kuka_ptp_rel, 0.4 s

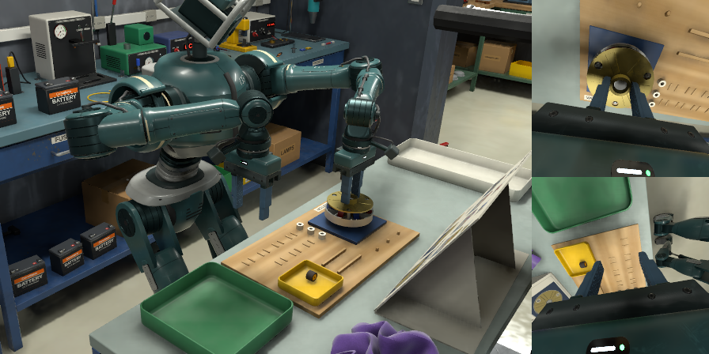R joints 111 54 -96 106 -75 97 -37, 431 -245 1034, 0 -1 -100, -100 0 0, 60. L joints 102 21 -97 87 101 -87 65, 486 56 972, 0 0 -100, -1 -100 0, 34. Torso joints 355. Base. Camera 1088 -1006 1575, -57 70 -42, 76 65 4

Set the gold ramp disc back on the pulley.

L: PTP_REL {A1 -0.41, A2 -0.04, A3 -1.30, A4 0.30, A5 -0.30, A6 1.51, A7 0.10}
L: GRIP(0.0)
